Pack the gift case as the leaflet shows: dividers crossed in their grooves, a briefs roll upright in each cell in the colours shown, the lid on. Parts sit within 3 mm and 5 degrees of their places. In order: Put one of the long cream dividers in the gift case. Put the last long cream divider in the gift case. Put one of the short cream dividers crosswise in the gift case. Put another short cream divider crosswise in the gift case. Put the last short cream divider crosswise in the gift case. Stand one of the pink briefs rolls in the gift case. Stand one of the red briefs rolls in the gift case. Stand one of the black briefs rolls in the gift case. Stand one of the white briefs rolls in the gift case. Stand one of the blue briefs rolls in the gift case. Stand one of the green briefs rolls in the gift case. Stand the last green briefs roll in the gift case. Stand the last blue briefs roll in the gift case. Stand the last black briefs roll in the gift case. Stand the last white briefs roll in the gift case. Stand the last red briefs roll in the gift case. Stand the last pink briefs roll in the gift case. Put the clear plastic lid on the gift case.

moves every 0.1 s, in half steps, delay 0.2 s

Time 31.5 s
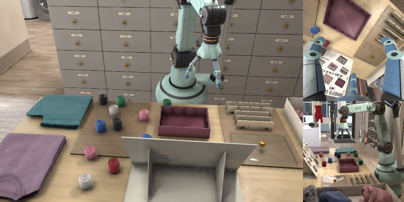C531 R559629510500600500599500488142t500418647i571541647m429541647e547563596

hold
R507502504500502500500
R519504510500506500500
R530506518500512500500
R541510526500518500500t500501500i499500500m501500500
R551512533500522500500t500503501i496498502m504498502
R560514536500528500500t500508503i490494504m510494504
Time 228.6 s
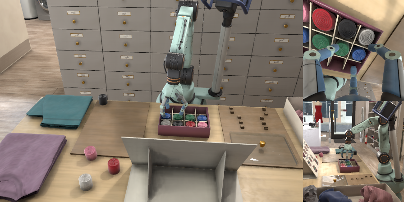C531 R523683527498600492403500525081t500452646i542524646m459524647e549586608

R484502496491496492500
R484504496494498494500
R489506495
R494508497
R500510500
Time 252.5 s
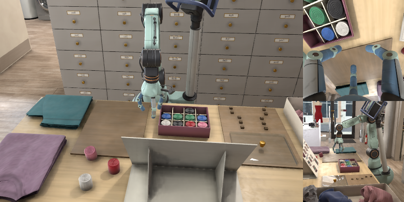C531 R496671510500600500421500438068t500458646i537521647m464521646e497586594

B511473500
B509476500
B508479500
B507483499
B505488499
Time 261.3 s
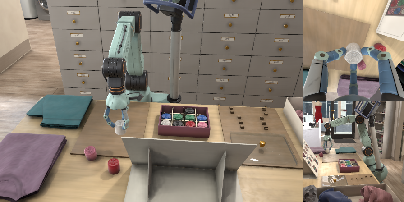C531 R471670488502600497467498406042t500472646i525515647m476514646e478588576

R554498536501464499500
R554500536501464499500
R554498536500464500500i489492495
R554496536500464500500
R556496535501464499500
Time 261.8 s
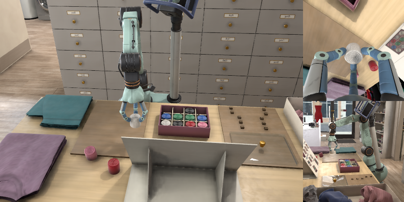C531 R488670500502600498505498400041t500472646i525515647m476514646e478586585

R556498535501462499500
R558500535501462499500
R560500533501464499500
R561500532501464499500
R563498533501464499500
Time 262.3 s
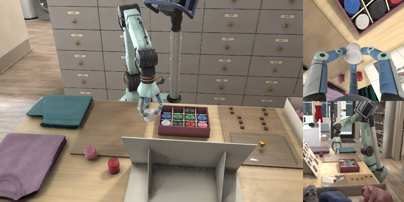C531 R502669509503600499536498407041t500471647i525515646m476514646e475586590

R564498534501464499500
R566500533501464499500
R568500533501464499500
R573498534501464499500
R577500536501462499500
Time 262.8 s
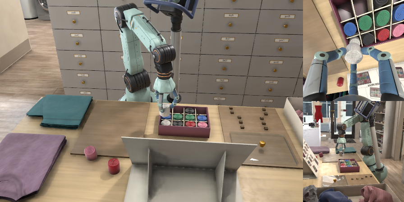C531 R520669518503600500566499425041t500471647i525515646m476514646e473586588

R580502538501464499500
R580502538500466497500
R577502538500468497500
R573502534501472499500
R568504530501478499500
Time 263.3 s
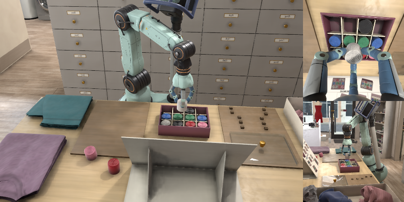C531 R543669529502600501589498454041t500471647i525515646m476514646e476587582

R563508527501488499500
R556510526
R546512522
R533514518
R521518512
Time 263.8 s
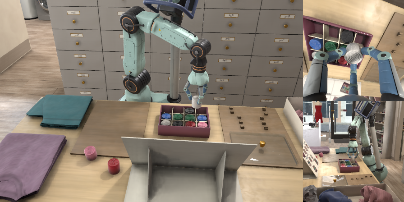C531 R558671536502600502593499463041t500471647i525515646m476514646e484588576

R514518505
R507510501
hold
hold
R499504501
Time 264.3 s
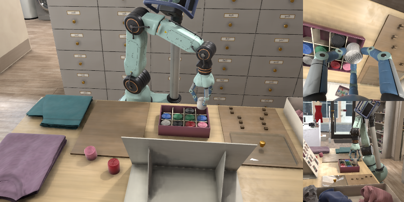C531 R563675538502600502593499463041t500471647i525515646m476514646e487589575

R500508503
R500510503
R500514503
R499518501
R499522499
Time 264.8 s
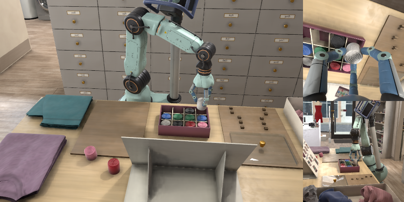C531 R563676539503600502593498463041t500471647i525515646m476514646e487589575

R499526499
R500526500
R500524500
R500522500
R501516501
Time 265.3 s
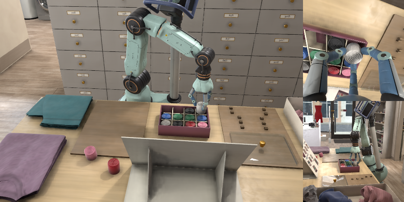C531 R563683539503600502593499463041t500471647i525515646m476514646e489589574

R501512501
R500508500
R500506500
hold
hold
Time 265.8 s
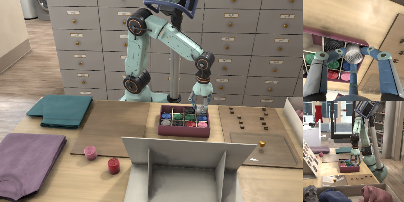C531 R563687539503600502593499463041t500471647i525515646m476514646e490590573

hold
R501500499
R503500500
hold
Rt500507498i492494497m507495497
Rt500502499i497498499m503498499
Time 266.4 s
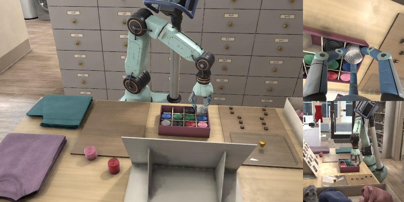C531 R563687539503600502593498463042t500471647i526515646m475514646e490590573

R501500499t500499500i501501500m499501500
Rt500497500i503502500m497502500
Rt500495500i504502500m496503500
Rt500495500i504502500m495503500
Rt500497500i504502500
Ri504503500m498501500
R500498500
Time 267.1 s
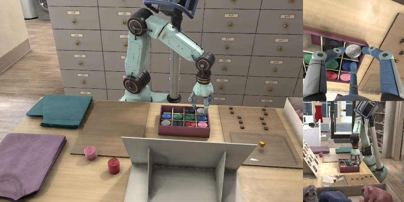C531 R563687539503600502593498463052t500465647i529516646m471517647e490590573

R500494500i504503501
R500488500t500494500i506504501m495503500
R500484500t500493500i505503500m494503500
R499482499i503502500
R499488499i501500500
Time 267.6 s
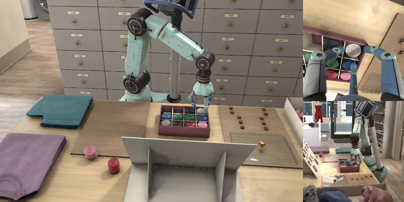C531 R563685539503600502593498463061t500462647i535520647m468519647e489590573

hold
hold
R506498503499498499500t500499500i501500500m499501500
R510494504497496497500t500495500i504502500m496503500
R511496505494496492500
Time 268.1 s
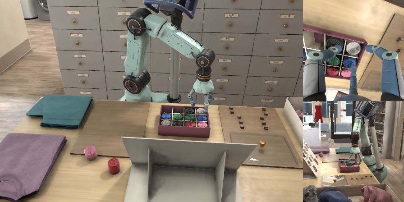C531 R564683539503600502593498464068t500458647i537521647m464521647e489589574

R511500505493494487500t500495500i504503500m495503500
R513502507493492487500t500497500i503502500
R514504505494492489500
R510508504497496492500
R504510504497498494500
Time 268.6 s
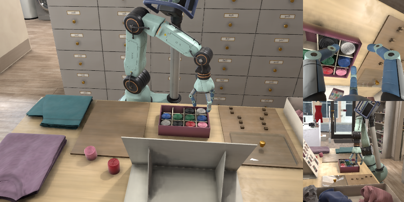C531 R567683540512599496594487470080t500452647i541524647m459524647e486589575

R501512501
R500512500
R499510499
R499508499
R500506500
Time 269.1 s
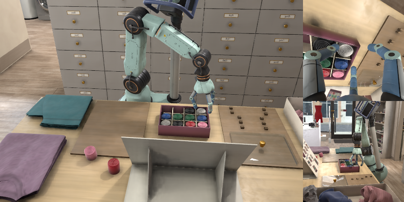C531 R568686541515599495594484471080t500452647i542524647m458524647e486589575

hold
R503502500
hold
R504500499
R504500499
